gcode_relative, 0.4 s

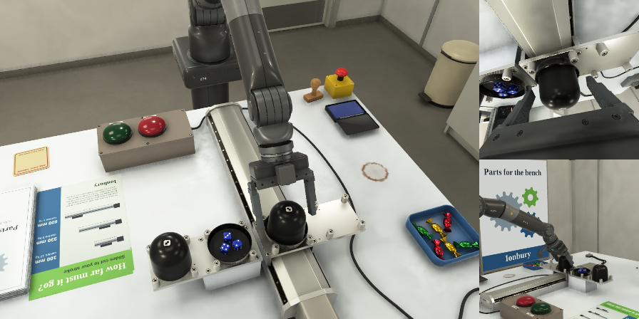R 893 -50 124, 57 0 -82, 0 100 0, 102. Camera 1300 -278 757, -67 21 -72, 30 95 0

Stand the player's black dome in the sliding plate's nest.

G91 G1 X4.5 Y-0.1 Z-6.2 A0.0 B0.2 C0.0 S49.8
